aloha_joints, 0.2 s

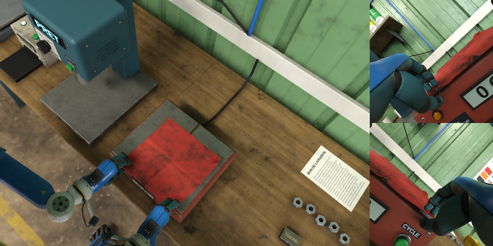R joints 30 43 -88 116 -46 -85 106, 462 -96 2, 64 0 -77, 77 0 64, 17, tips 16 32 124, 21 63 125, 4 65 125. L joints 21 43 -78 116 -51 -78 100, 461 99 1, 64 0 -76, -76 0 -64, 20, tips 15 -30 124, 21 -64 125, 4 -66 125. Torso joints 800. Base. Camera 305 -215 937, 39 26 -89, 65 -76 6
[0.358, 0.745, -1.366, 2.026, -0.893, -1.365, 1.744, 0.21, 0.015, -0.030, 0.124, 0.021, -0.064, 0.125, 0.004, -0.066, 0.125, 0.531, 0.759, -1.544, 2.029, -0.808, -1.485, 1.844, 0.17, 0.016, 0.032, 0.124, 0.021, 0.063, 0.125, 0.004, 0.065, 0.125, 0.800, 0.000, 0.000, 0.000]

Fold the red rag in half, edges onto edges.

[0.358, 0.746, -1.366, 2.029, -0.892, -1.366, 1.743, 0.16, 0.015, -0.034, 0.123, 0.021, -0.063, 0.125, 0.004, -0.065, 0.125, 0.531, 0.760, -1.543, 2.032, -0.805, -1.485, 1.842, 0.09, 0.016, 0.038, 0.122, 0.021, 0.057, 0.123, 0.004, 0.062, 0.124, 0.800, 0.000, 0.000, 0.000]
